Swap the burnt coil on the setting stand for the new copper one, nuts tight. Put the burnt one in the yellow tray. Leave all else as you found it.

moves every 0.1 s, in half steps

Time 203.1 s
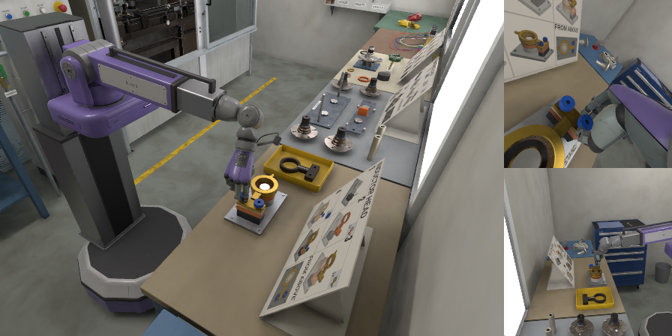C539 R500662416502600500464501407021t516528621i524563622m506565622r492529564l483531557e480609454

R496500497501632504500m500493498
R496500499502632502500
R496500499500632498500
R496498501500610498500
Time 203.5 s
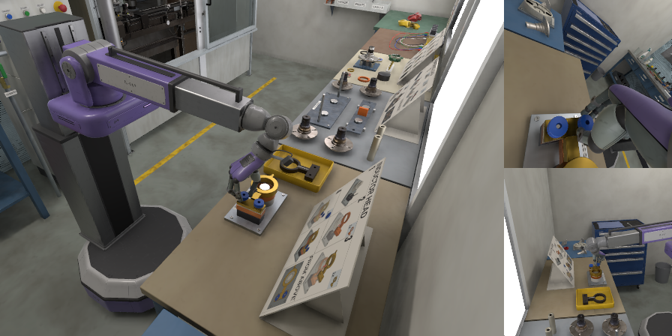C539 R500662416503600498405502469021t516528621i524563622m507566622r492529564l483531557e500609442

R496498501502562500500
R496498501502522500500
hold
hold
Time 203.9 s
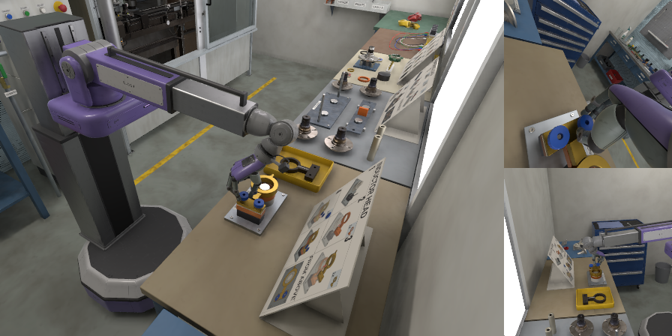C539 R500662416503600498401502486021t516528621i524563622m507565622r492529564l483531557e503609436

R498500502502498500500t501513496i498493498m500495498
R498500502502494500500t500505499i499497500m500498500
R498498502500494500500t500499500i500501500m500501500r500501500
R498498502500492500500r499500500
